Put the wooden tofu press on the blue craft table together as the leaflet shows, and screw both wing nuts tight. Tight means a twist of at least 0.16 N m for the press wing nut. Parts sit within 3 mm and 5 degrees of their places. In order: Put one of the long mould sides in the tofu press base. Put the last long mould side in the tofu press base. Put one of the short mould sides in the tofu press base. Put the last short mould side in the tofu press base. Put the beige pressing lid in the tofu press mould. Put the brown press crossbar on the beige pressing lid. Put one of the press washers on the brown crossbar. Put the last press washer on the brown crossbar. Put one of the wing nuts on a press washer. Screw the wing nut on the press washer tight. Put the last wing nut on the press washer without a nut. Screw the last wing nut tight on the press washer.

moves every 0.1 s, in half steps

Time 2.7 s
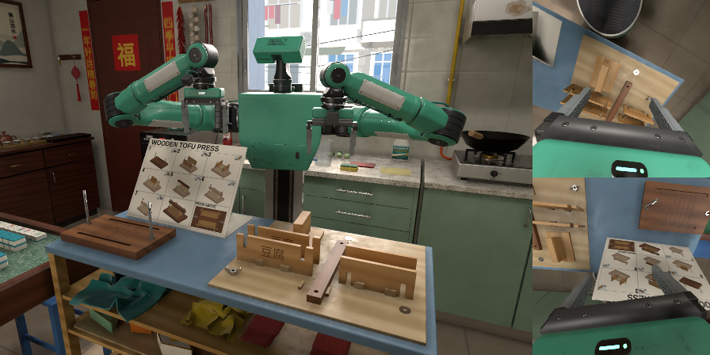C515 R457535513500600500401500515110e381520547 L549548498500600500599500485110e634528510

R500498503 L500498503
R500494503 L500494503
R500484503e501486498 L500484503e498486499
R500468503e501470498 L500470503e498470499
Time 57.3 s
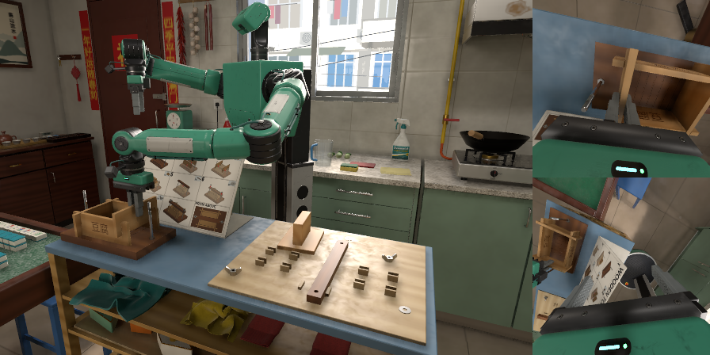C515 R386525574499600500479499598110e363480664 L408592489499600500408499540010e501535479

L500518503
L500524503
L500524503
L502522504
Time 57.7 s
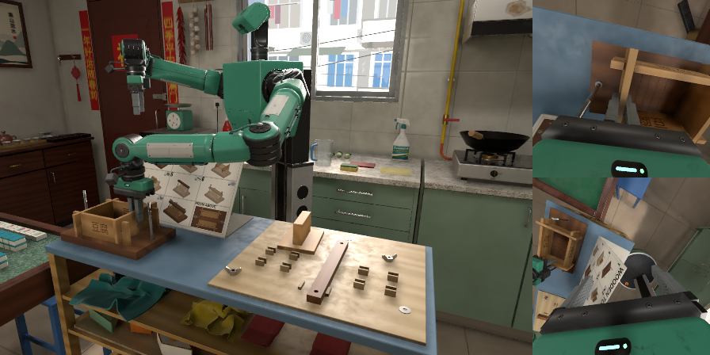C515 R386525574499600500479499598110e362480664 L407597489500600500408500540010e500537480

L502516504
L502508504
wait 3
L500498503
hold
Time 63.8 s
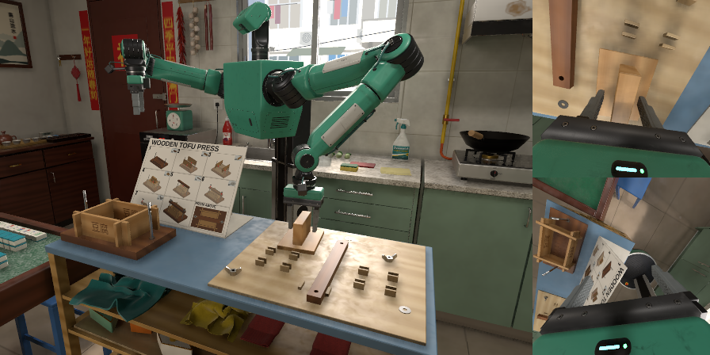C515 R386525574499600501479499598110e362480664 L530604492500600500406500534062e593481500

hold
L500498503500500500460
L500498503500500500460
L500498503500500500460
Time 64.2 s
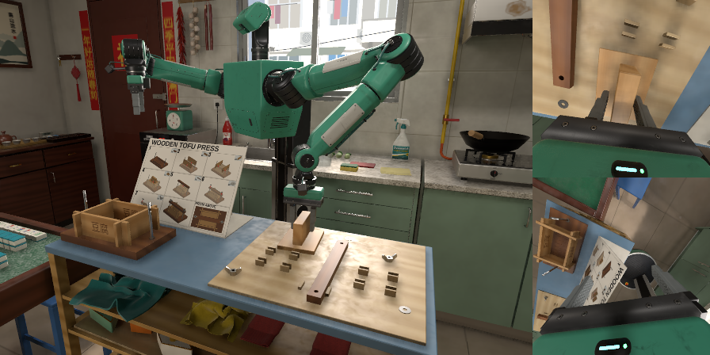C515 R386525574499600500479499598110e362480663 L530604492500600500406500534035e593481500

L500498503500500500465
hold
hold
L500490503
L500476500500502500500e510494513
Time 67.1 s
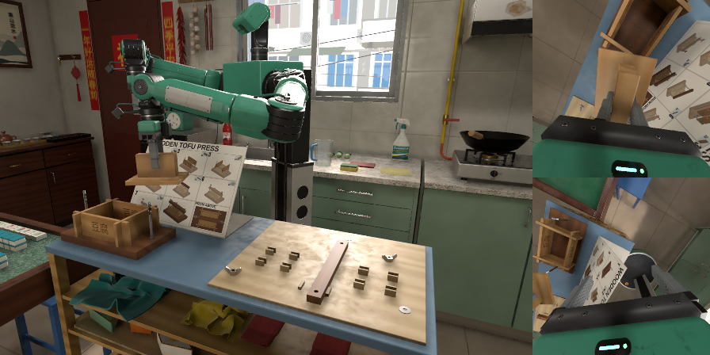C515 R386525574499600501479499598110e363480664 L423555490503600497506503600028e510519473

L403466522499530502500e398462516
L412474521499534502500e410476520
L421488518499534502500
L431504516499530502500
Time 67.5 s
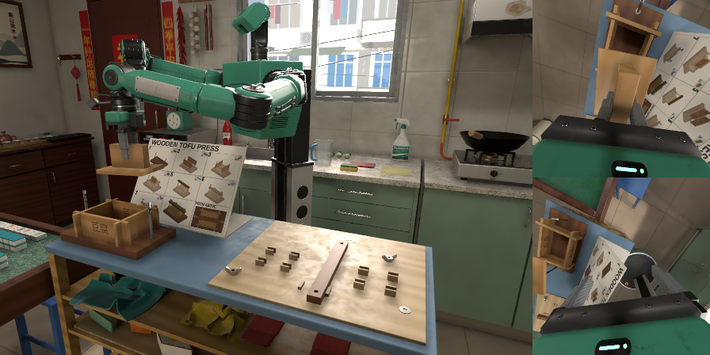C515 R386525574499600500479499598110e362480664 L403550494502600496531503595028e491513477

L438530516499522502500
L442562514
L456584512
L477592508
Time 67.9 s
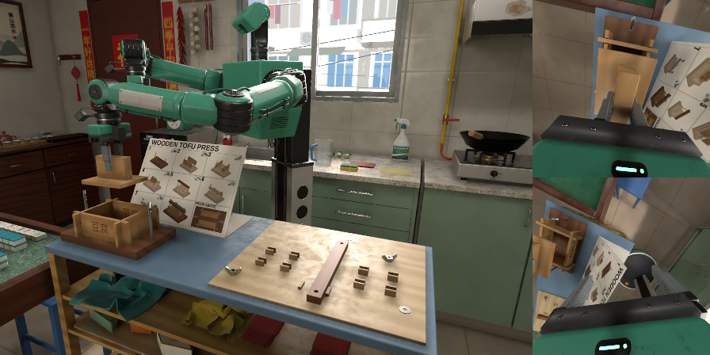C515 R386525574499600500479499598110e363480664 L391559497502600495540504592028e481517482

L495576504
L506552502
L506526502
L503508502500500500500
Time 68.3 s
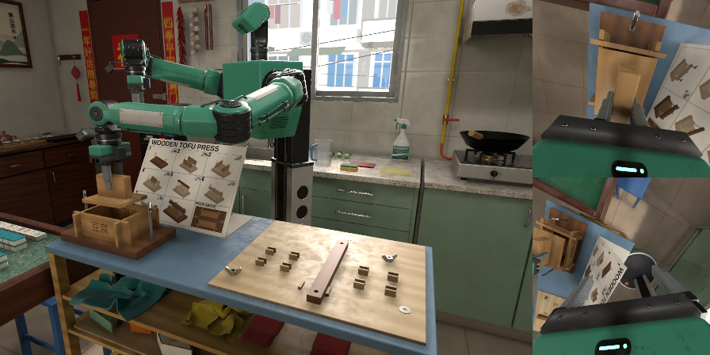C515 R386525574499600500479499598110e362479664 L390574497501600495540504592028e481523483

hold
hold
hold
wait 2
L504498501
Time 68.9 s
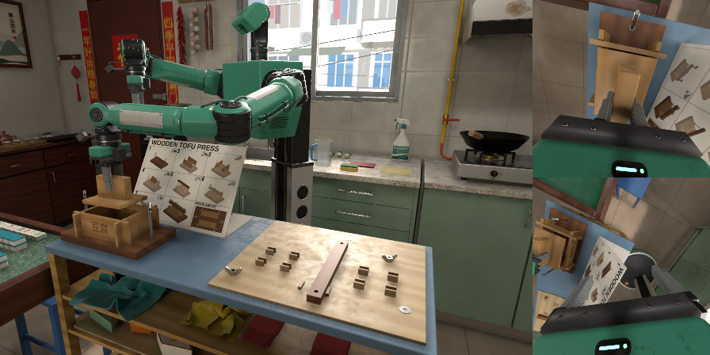C515 R386525574499600500479499598110e362480664 L390574497501600495540504592028e481523483

hold
L504496501
hold
hold
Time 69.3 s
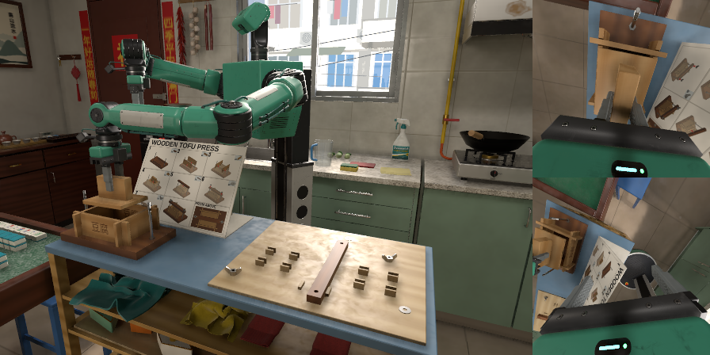C515 R386525574499600500479499598110e362480664 L390575497501600495540504592028e481523483

L499504502
L498514499
L498520499501502498500
L500516500
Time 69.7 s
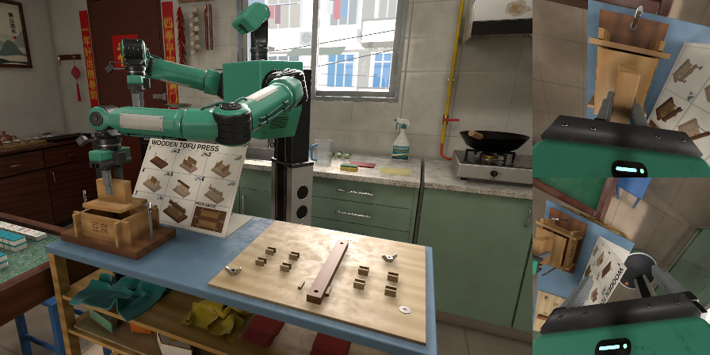C515 R386525574499600500479499598110e363480664 L390578497502600496540503592028e481524483

L500512503
L500508503
L501504506
L501500508
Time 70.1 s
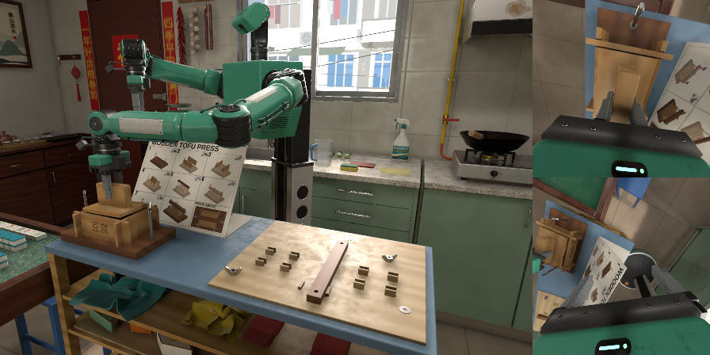C515 R386525574499600500479499598110e363480664 L389581497502600496541503591028e480525484

L500498510
L500500507
L500504503502500501500
L502510501504500501500
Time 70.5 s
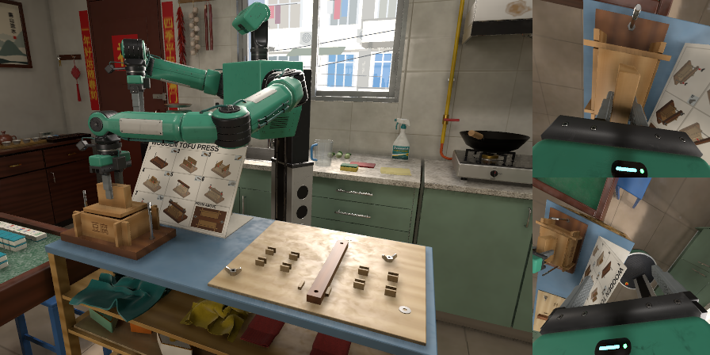C515 R386525574499600500479499598110e363479664 L389581498501600497541502591028e480526484

L504518498504498501500
L504526498503498502500
L501536498503500500500
L500536500
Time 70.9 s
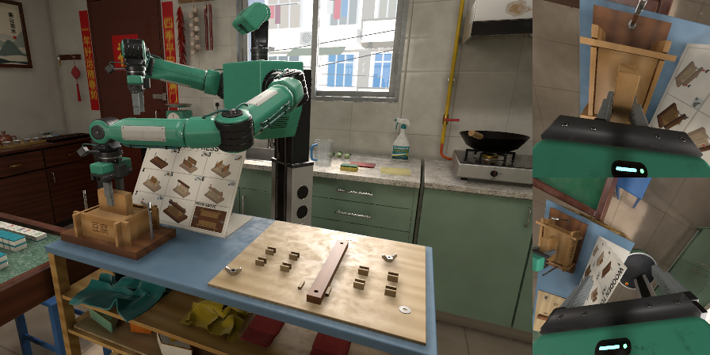C515 R386525574499600500479499598110e363480664 L389587497501600501540499592028e482529484

L503538502
L502536504499500502500
L502532504
L503526502
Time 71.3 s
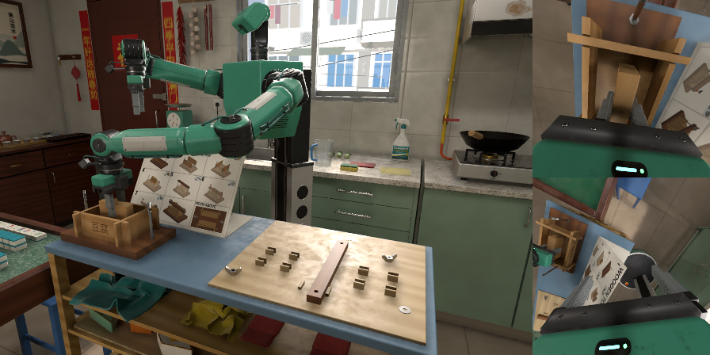C515 R386525574499600500479499598110e363480664 L389596497500600500540500592028e482532485

L503516500
L503510500
L503504502
hold
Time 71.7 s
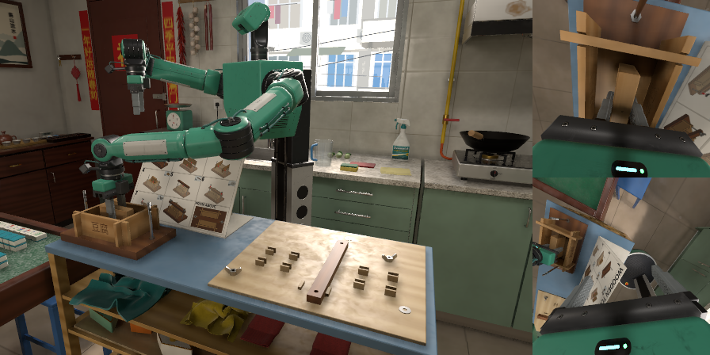C515 R386525574499600500479499598110e362479664 L390598497501600499541500591028e481534486

hold
L502496501500500500500
hold
L502496501
hold
L502498501500500500518
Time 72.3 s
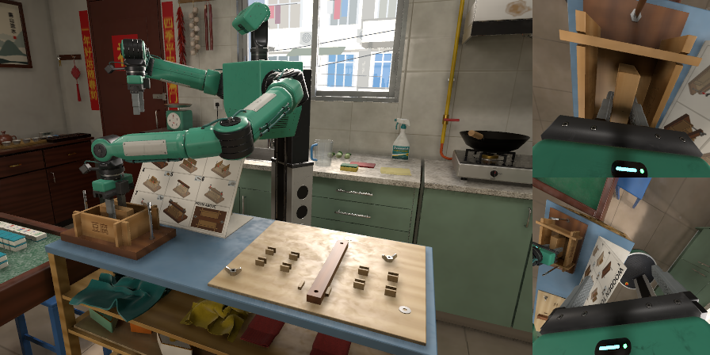C515 R386525574499600500479499598110e363480664 L390598497501600499541500591028e481533486

hold
hold
hold
hold
L502484504502500501500
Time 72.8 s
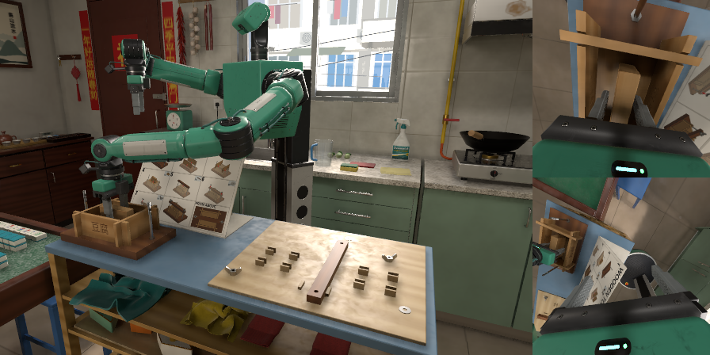C515 R386525574499600500479499598110e363480664 L390599497501600500541500591046e481533486

L502464504
L503436500500494500500
L505410496500490500500
L522402494500484500500
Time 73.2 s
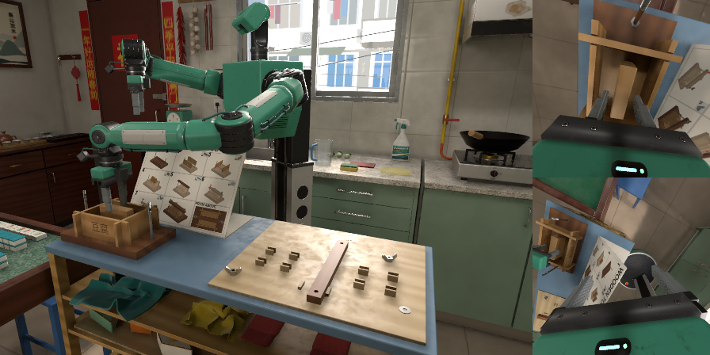C515 R386525574499600500479499598110e363480664 L390586496500600500537500593046e482528484

L544410491500478500500
L562438487500472500500
L568470486500468500504
L580500480500468500500
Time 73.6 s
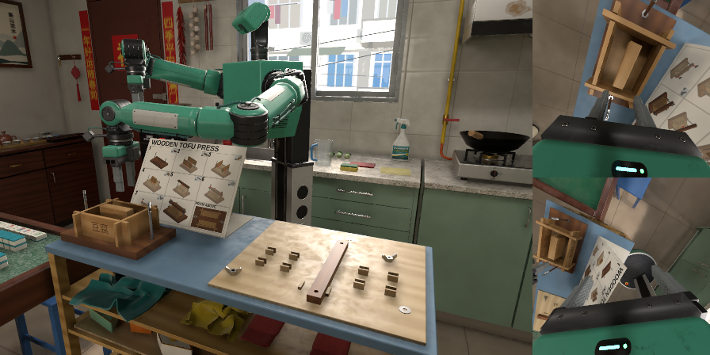C515 R386525574499600500479499598110e362480664 L402573494500600500518500598047e493523478

L594514475500468500500
L604520471501470498500
L609520472501472498500
L606520472500472500500
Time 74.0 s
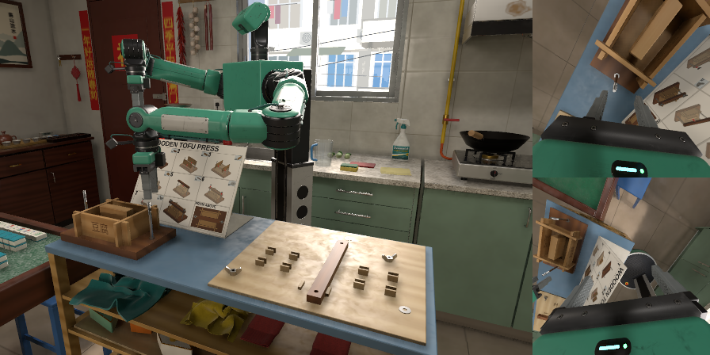C515 R386525574499600500479499598110e362480664 L423577487500600500495500600050e515524473

L604524471500472500500
L606526469501474498500
L607524470500474500500
L608522473500472500500
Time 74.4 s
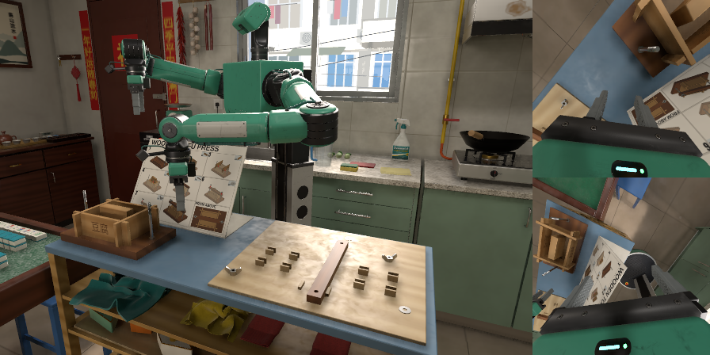C515 R386525574499600500479499598110e362480664 L446582480500600500475500597050e539521473

L608522476500472500500
L608522473500472500500
L609524472500472500504
L609524472500474500500
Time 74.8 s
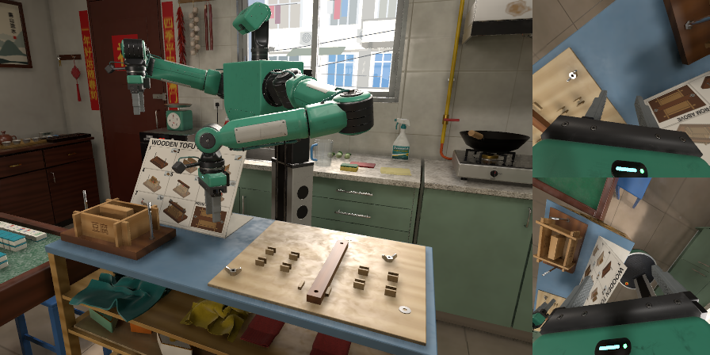C515 R386525574499600500479499598110e362480664 L469588473499600500455500589054e561514477

L608524473500474500500
L608520473500472500500
L606516475500472500500
L605516474500472500500
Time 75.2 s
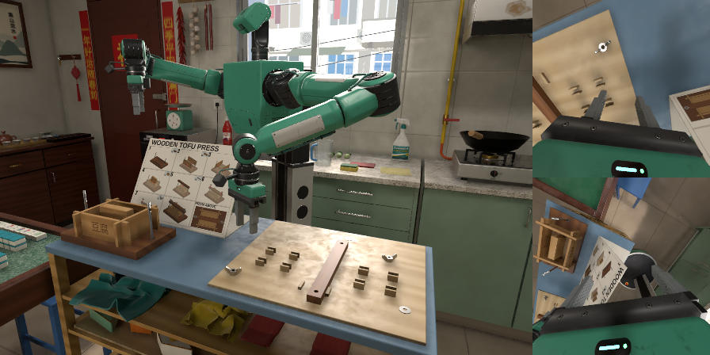C515 R386525574499600500479499598110e362480664 L492593466499600500438499578054e577502485

L603520472500472500503
L602524471500474500500
L602524471500474500497e536470529
L604522471498472499500
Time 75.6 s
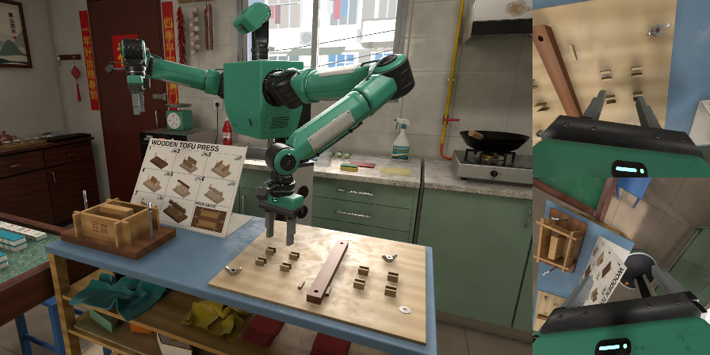C515 R386525574499600500479499598110e362480664 L512598460499600500425499566057e587493492

L607518470498472499500
L609520472500474500500
L601518468500474500500
L578514476500478500500
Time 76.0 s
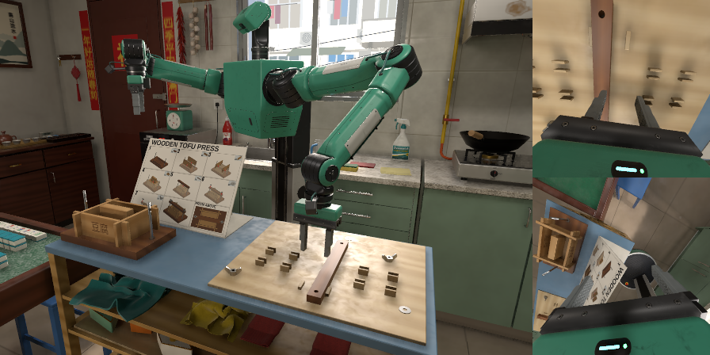C515 R386525574499600500479499598110e362479664 L534603453499600500413499549053e592487497

L551508486498486499500
L526502495498494499500
hold
hold
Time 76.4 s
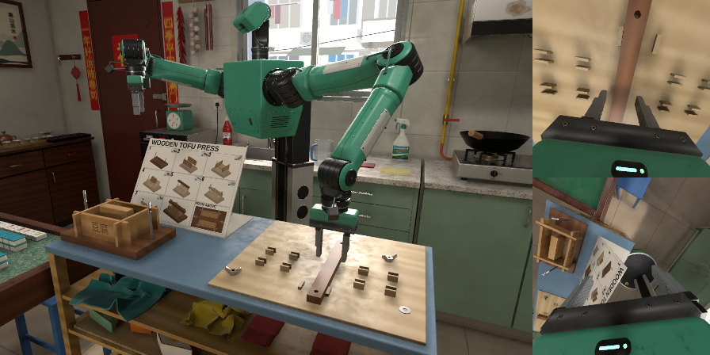C515 R386525574499600500479499598110e362479664 L544604450499600499409499541053e593486498

hold
hold
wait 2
L498498503
hold
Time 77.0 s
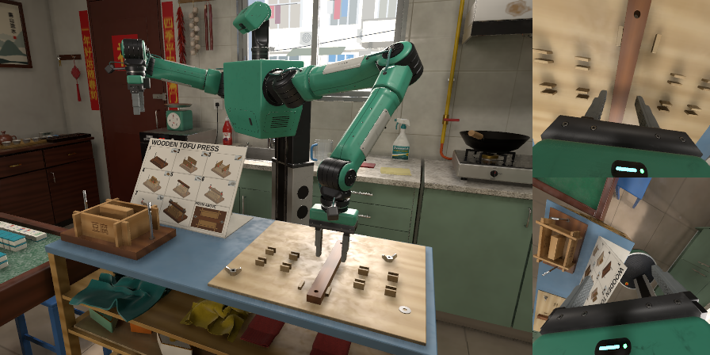C515 R386525574499600500479499598110e362479664 L544605450499600499409500541053e593486498

hold
hold
L502514501
L503532500501500498500
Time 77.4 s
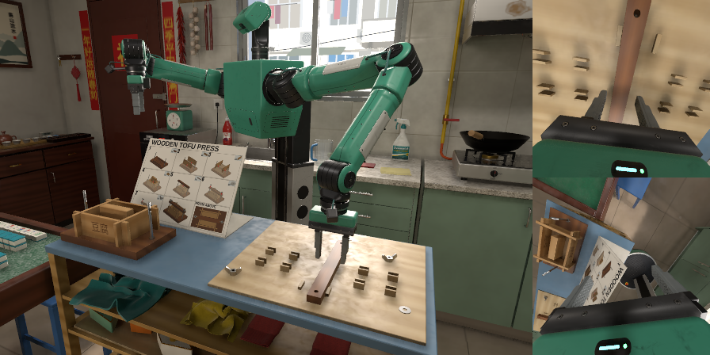C515 R386525574499600500479499598110e362479664 L544607450499600499409500541053e592486497

L503538500
L502530501
L499516502
hold
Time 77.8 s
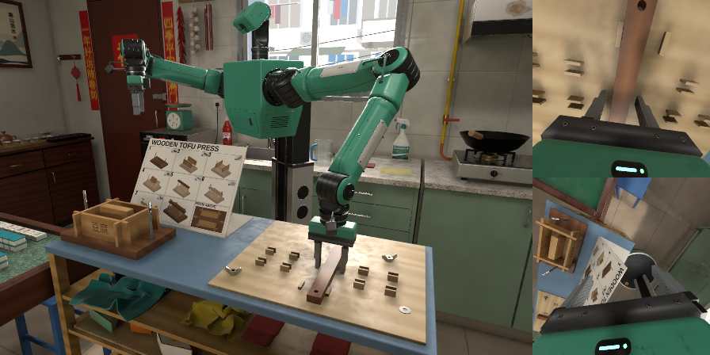C515 R386525574499600501479499598110e362479664 L544613449500600500409500541053e589490494

hold
L502496504500500500460
L500498503500500500460
L500498503500500500460
hold
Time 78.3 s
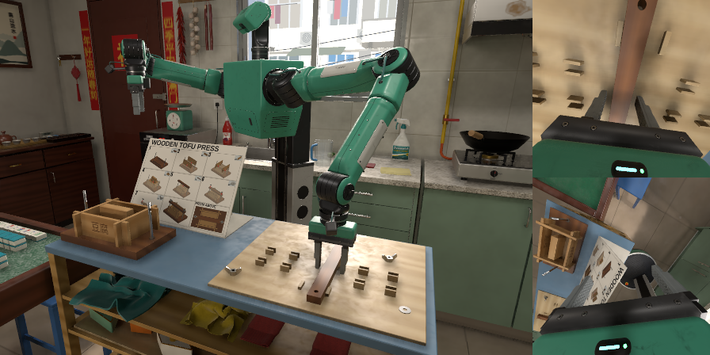C515 R386525574499600500479499598110e362479664 L544613449500600500409500541053e589490494

hold
L500496503500500500460
L500496503500500500490
L502496501500500500490
L502494501500500500490
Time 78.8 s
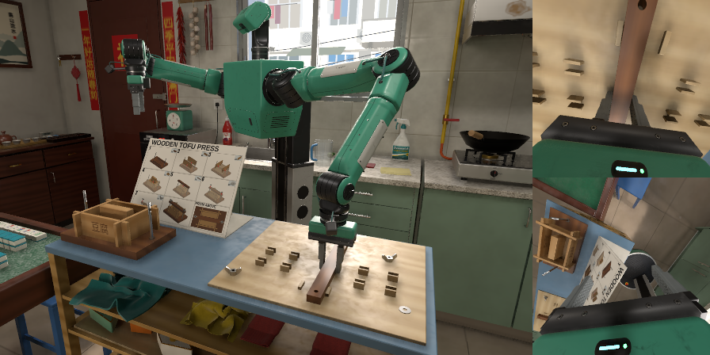C515 R386525574499600500479499598110e362479664 L544613449500600500409500541032e589490494

L500482503
L499464504
L490436507499508502500
L474416511499518502500e522480527
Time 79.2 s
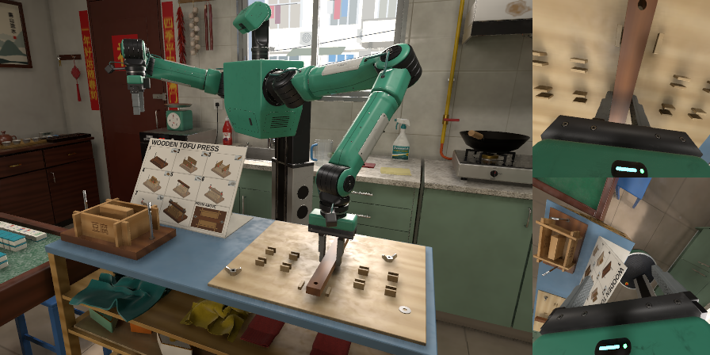C515 R386525574499600501479499598110e362479664 L543605450500600500410500543032e592486497

L459426514500524500500
L444448521500526500500
L424462525500526500500
L407468530500526500500
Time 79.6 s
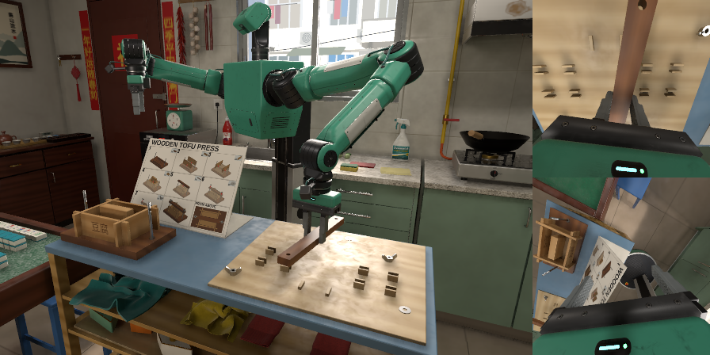C515 R386525574499600500479499598110e362480664 L531593454500600500419500559032e593485499

L399470534500528500500
L399470534500528500500
L399470534500526500500
L399470534500526500500
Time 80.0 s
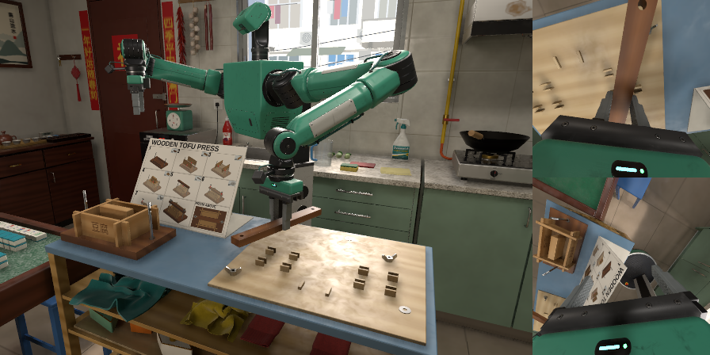C515 R386525574499600501479499598110e362480664 L509587461500600500433500574032e587492492

L400470533500528500500
L400468533500528503500
L404466535499526502500
L404464538500526500500
